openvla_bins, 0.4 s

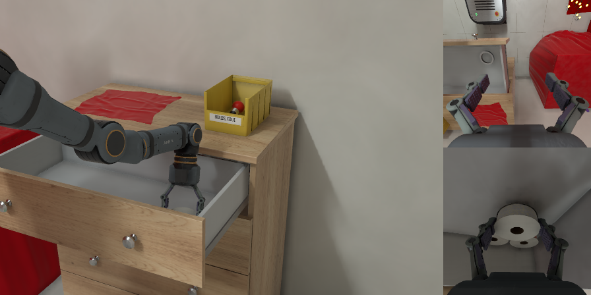R -110 192 1329, -7 100 5, 99 8 -14, 80. L -779 -228 1313, -2 92 40, -92 -17 35, 106. Camera 1512, 2 -92 -40

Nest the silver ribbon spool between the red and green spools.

127 131 127 128 128 128 170 128 128 128 128 128 128 255
